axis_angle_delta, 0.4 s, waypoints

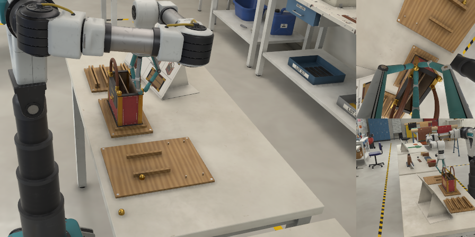R 399 29 160, 0 0 -100, -99 16 0, 15, tips 0 -13 198, 14 6 199, -11 7 198. Base. Camera -138 -1256 909, 41 75 -53, 90 -43 8

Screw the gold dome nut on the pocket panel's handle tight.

position: -0.1 0.0 0.0; rotation: 0.01 0.00 1.00 20.3; gripper: 2.2; thumb: 0.0 -0.4 0.0; index: 0.3 0.3 -0.1; middle: -0.5 0.1 0.0
base: 0.1 0.0 0.0
